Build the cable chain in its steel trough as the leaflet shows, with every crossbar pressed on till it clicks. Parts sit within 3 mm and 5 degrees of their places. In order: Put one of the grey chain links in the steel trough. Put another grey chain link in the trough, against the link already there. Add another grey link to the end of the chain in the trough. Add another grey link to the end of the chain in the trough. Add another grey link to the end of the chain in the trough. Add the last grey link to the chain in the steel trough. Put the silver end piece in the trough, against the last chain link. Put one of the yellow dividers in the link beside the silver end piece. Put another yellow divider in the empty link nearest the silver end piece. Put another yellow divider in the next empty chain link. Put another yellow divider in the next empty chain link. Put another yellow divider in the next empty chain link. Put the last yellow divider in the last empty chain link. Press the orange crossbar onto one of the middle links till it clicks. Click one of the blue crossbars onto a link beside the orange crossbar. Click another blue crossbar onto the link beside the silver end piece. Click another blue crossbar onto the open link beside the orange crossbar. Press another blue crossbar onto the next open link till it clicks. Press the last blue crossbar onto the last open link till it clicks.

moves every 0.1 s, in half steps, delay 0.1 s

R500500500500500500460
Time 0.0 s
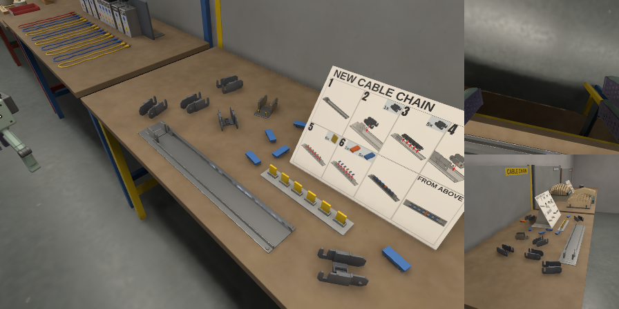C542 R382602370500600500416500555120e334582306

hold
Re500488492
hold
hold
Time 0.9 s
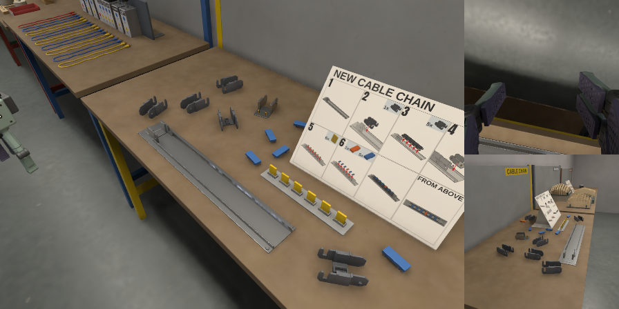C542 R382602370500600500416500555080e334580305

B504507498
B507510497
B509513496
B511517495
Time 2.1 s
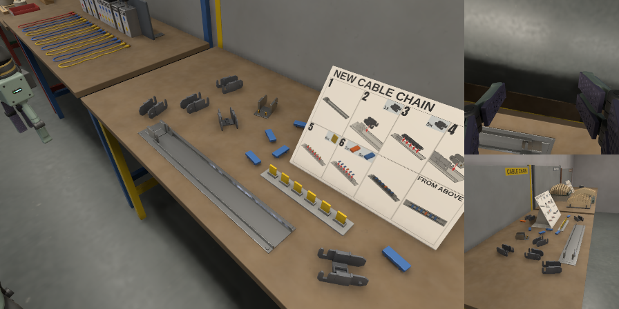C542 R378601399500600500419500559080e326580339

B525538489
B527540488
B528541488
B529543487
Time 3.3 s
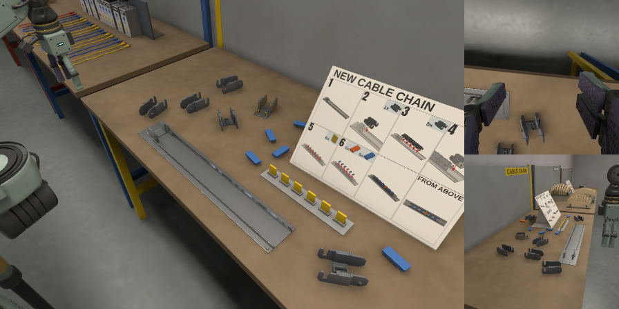C542 R375602461500600500427500568080e317580407

B527541488
B526539489
B525537489
B524535490
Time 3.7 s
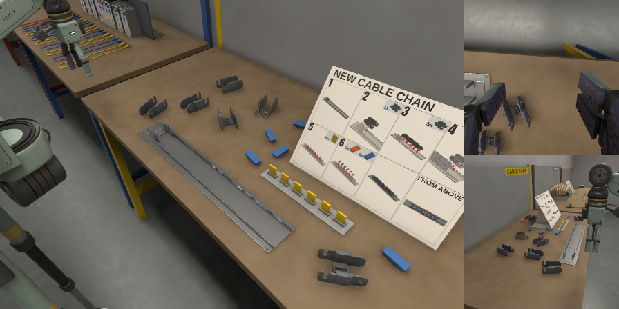C542 R375602481500600500429500571080e316580429

B522533490
B521531491
B519528492
B517526493
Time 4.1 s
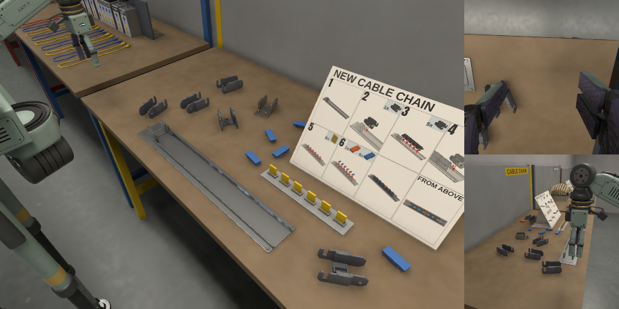C542 R377602497500600500431500573080e315580446

B515523493
B513520494
B511517495
B509514496
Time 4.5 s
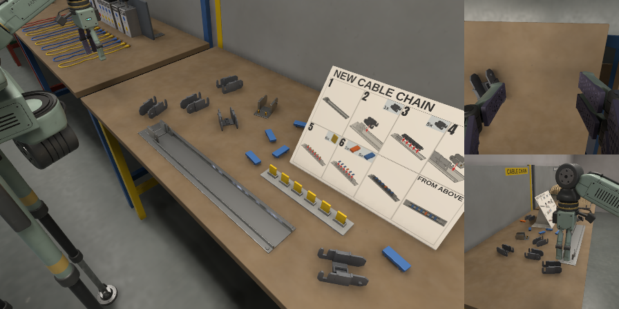C542 R378602508500600500433500574080e315580457

B507511497
B505508498
hold
B501501500
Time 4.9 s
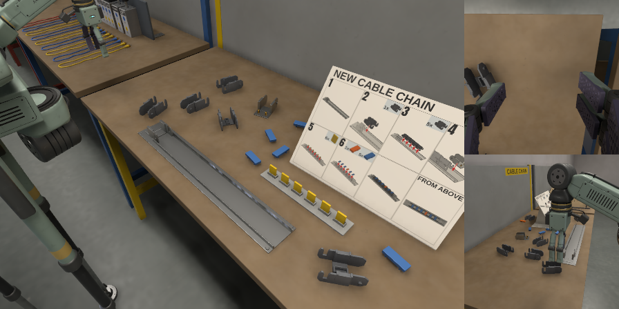C542 R378602513500600500433500575080e315580461

hold
hold
R511510495500498500500e500486492
R523520486500494500500e501474485
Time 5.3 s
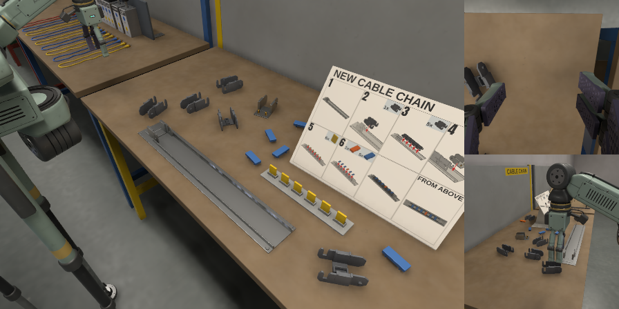C542 R378602513500600500433500574080e315579461

R540534478500490500500e502482491
R553546473500488500500e505496503
R562552468500488500500e512502514
R570556465500486498500e515504519
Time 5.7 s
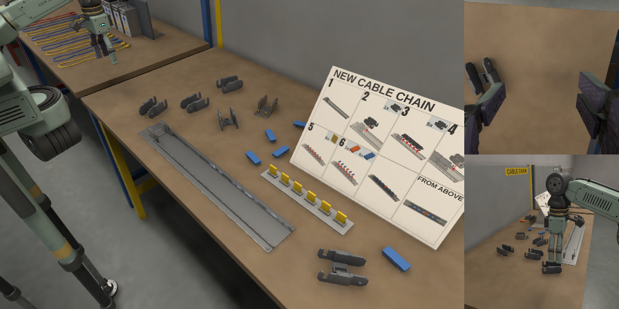C542 R388610507499600500428500569080e317577461

R570558465500484498500e519516528
R569558463500484498500e525520535
R570558465500486498500e528512532
R572558464500486498500e532502531
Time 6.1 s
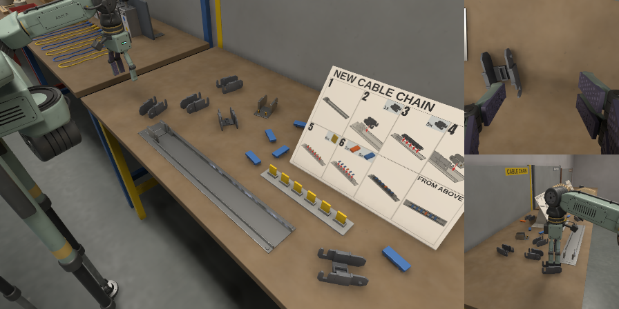C542 R403623499500600500420500560080e322579468

R566554466500486500500
R556546470500488500500
R542534477500490498500
R527524485500494498500
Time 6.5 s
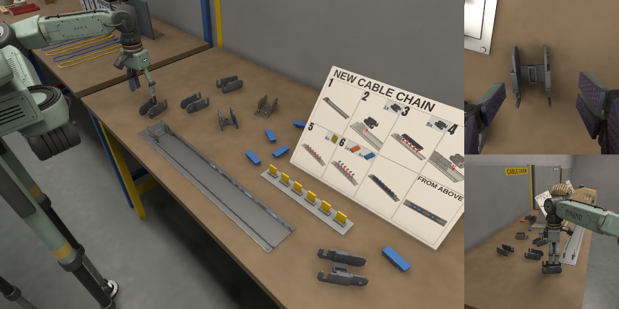C542 R417635492499600499415499552080e330579474

R513510493
R504502499
hold
hold
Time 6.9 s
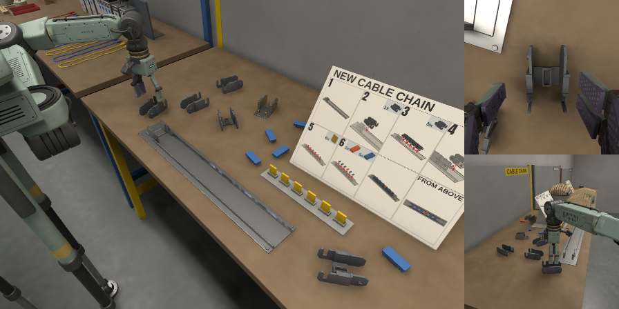C542 R419637491500600499414500550080e331580475

R496514507502498500492
R493528514
R495538514e497514503
R498542507e497514503
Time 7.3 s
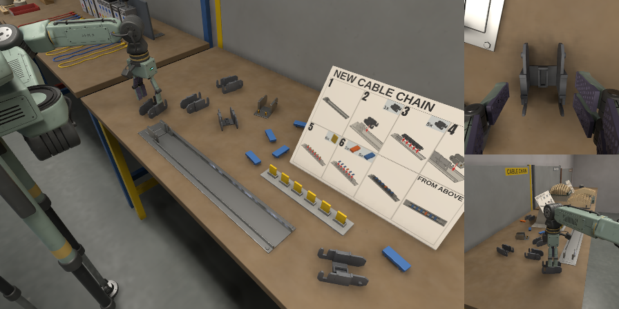C542 R419642493500600500413500550072e330582475

R499538502e499514504
R500528500500500500460
R500514500500500500460
R500504500500500500460
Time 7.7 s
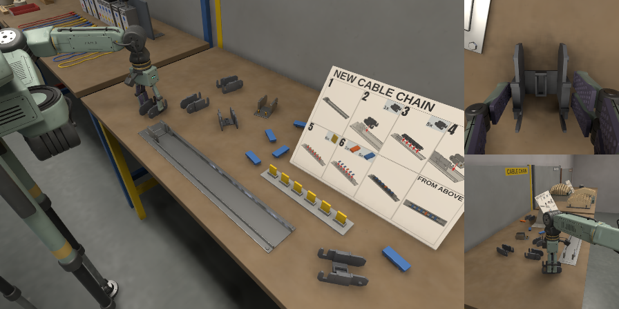C542 R418648494500600500413500550062e330585476

R500498500500500500460
R500498500500500500490
R500500500500500500490
R500496500500500500490
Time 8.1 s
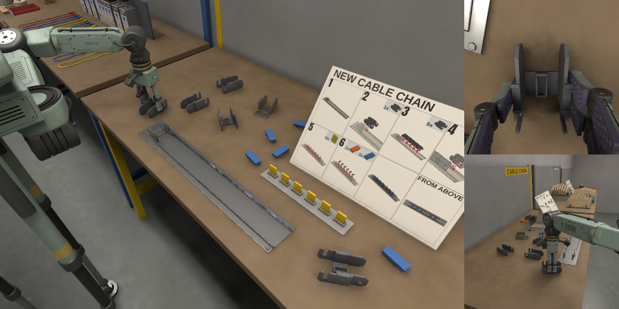C542 R418648494500600500413500550057e330585476

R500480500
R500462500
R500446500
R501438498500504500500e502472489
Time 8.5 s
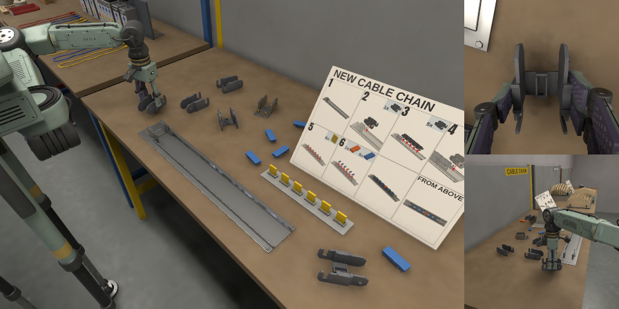C542 R418641494500600500413500550057e330582475

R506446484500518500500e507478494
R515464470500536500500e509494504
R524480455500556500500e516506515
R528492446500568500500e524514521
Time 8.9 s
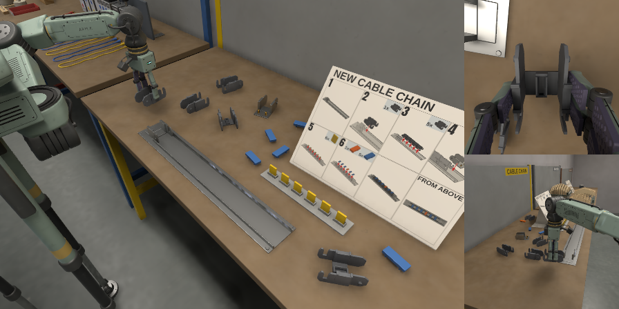C542 R422632487500600500429500571057e332580476

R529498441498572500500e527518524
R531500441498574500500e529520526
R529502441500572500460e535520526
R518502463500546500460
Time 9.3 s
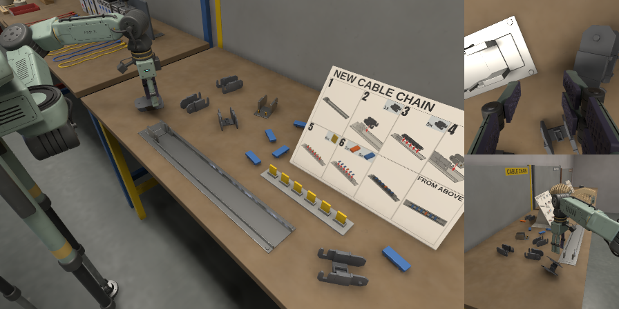C542 R428632474500600500478500598047e339584481

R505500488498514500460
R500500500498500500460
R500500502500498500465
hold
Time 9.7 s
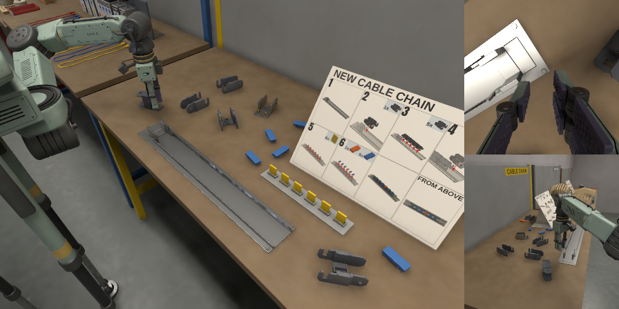C542 R429632473500600500484500599017e340584482

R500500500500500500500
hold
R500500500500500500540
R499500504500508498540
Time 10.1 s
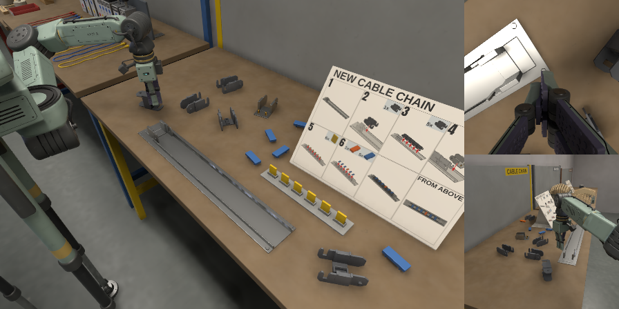C542 R429632473500600500484500599000e340584482

R497500513501520496540
R492500525500538492540
R488498536499554486540e469556499
R487498540498566484540e467562498
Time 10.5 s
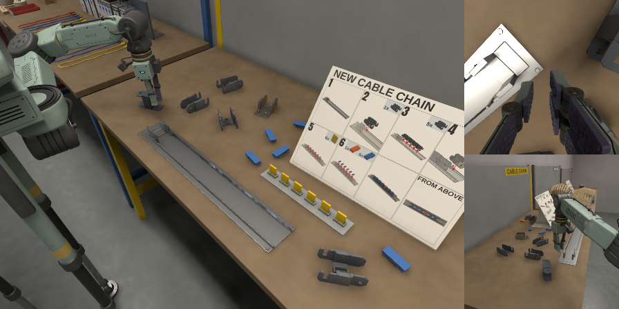C542 R427632478507600498511501599027e336593483

R486500545496572483540e467540490
R486500545494574483540e473534490
R486498545492576485540e486520495
R486500543488576486540e500506500
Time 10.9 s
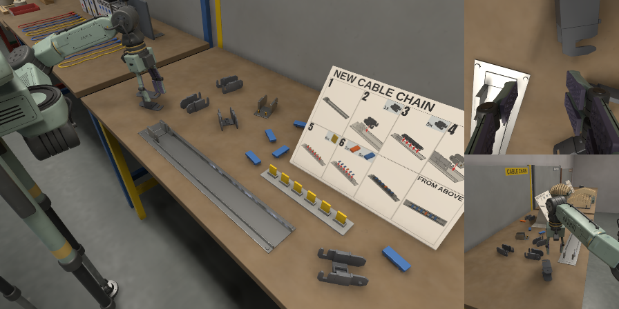C542 R424631488516598487563500578063e330601481

R484500545487576489540e507490502
R484500543486574491540e518470506
R486500543484574492539e528446506
R484502545482576494500e544438510
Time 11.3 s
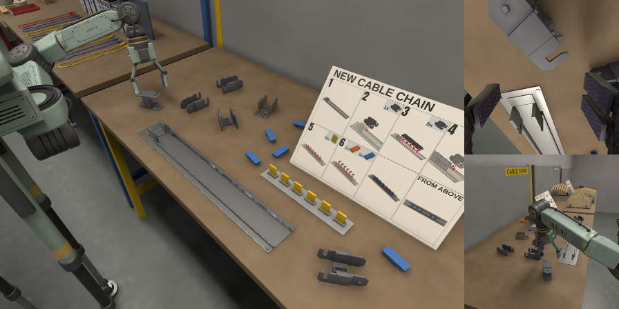C542 R421631498510594466595501530098e334594482

R484506543483574498500e558452517
R483510541481572498500e567468523
R484514537482564502500e569480522
R489512530486550503500e558486517
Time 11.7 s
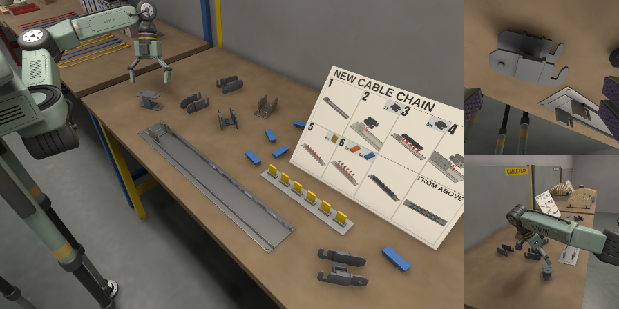C542 R417633507490587452598500478120e348587487

R493510520491536504500e543482508
R495506512497520503500e525484502
hold
hold
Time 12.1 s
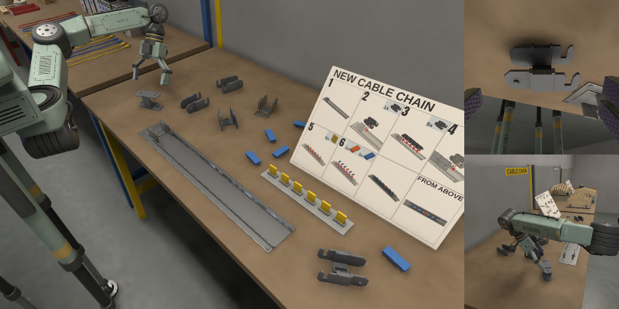C542 R416634510480585451592500462120e354585488

hold
R498514490
R493528481
R492536477
R492538477e481512498
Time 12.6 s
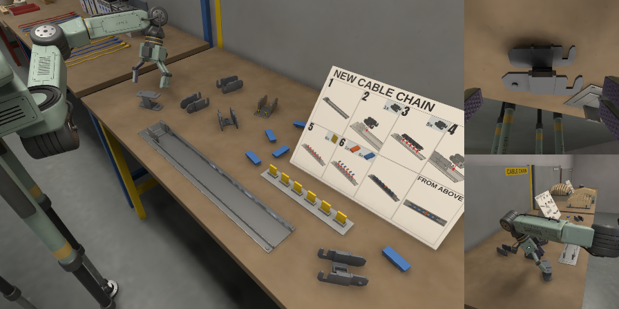C542 R415638507480585451592500462120e351587488

R493534481e483506496
R495522487500500500460
R496512493500500500460
R498504499500500500460
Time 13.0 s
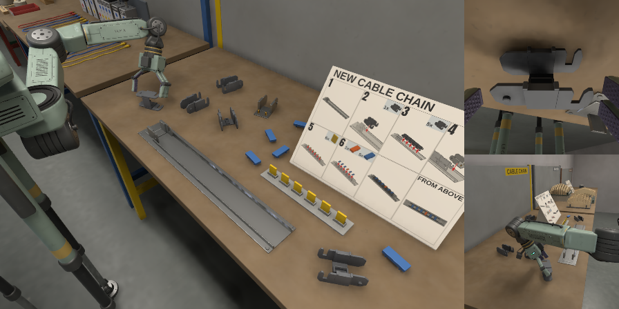C542 R414645503479585451592500462117e349588487

R500500500500500500460
R500498500500500500460
R500500500500500500460
R500500500500500500490
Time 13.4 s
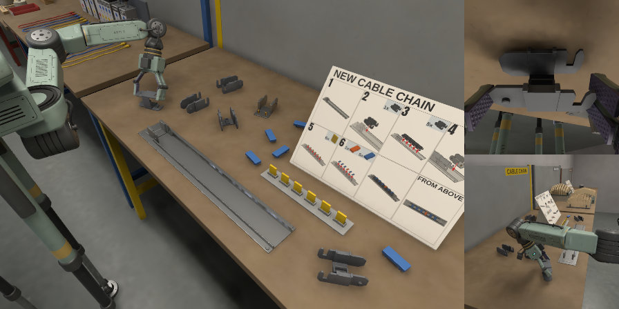C542 R414645503480585451592500462099e348588487

R500500500500500500490
R500496500500500500490
R500482500
R500466502502500500500
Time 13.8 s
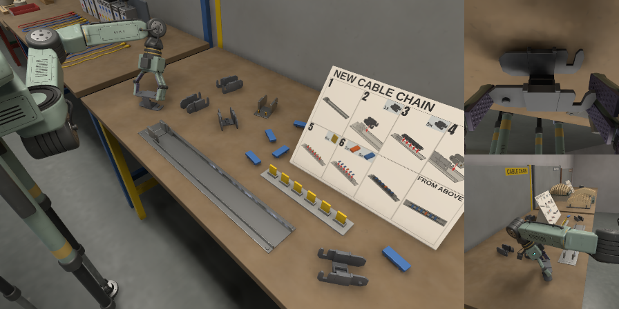C542 R414644503480585451592500462098e348588487

R504458507509500496500e495470489
R507462513520500491500
R510480524539502484500
R513502538556504476500e446474466
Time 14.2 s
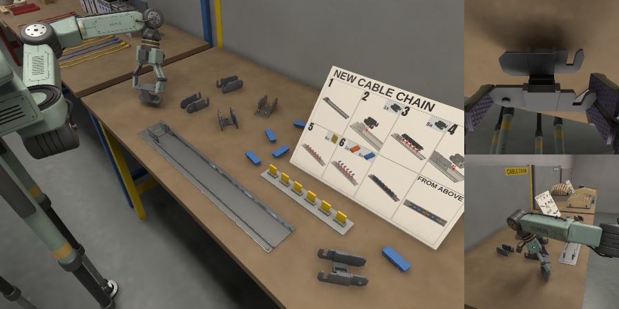C542 R415636505484591462592500461098e345581483

R519512543565504470500e433492463
R520514547569504469500e424524467
R520512547570504467500
R520510549570504467500
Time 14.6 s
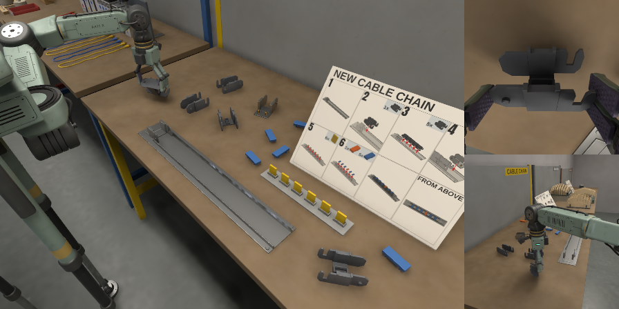C542 R418639515503599510591501459098e330584476

R520508547572504466500
R519510545570504467500
R518516539562504468500
R516522531553504471500
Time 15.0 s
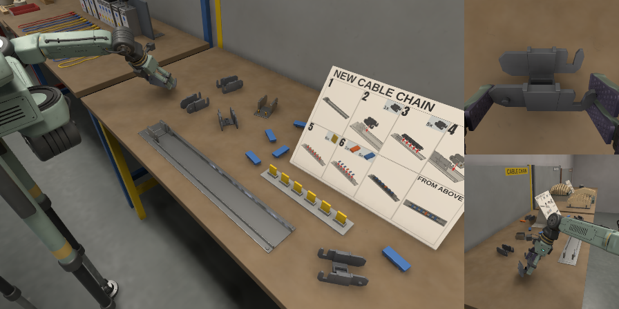C542 R422641525526578557590501457098e317593469

R511528518535504481500
R505530505515502492500
R502522501505500497500
hold
